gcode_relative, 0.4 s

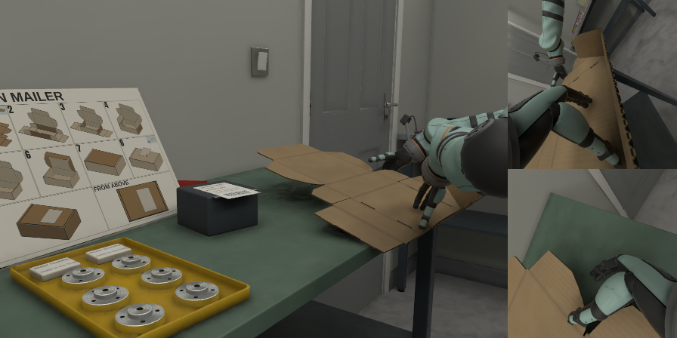R 675 -158 47, 45 88 -14, 50 -38 -77, 65, tips 13 0 105, 18 78 105, 4 78 105. L 441 46 9, 33 0 -94, -41 90 -15, 81, tips 13 11 103, 18 -89 104, 4 -90 106. Base. Camera 68 985 276, 65 -74 -18, -75 -66 0

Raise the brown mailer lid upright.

T1 G91 G1 X-2.4 Y51.7 Z1.8 A0.0 B0.0 C0.0 S65.6
T2 G91 G1 X1.5 Y-0.3 Z1.0 A-0.1 B3.2 C0.2 S80.6
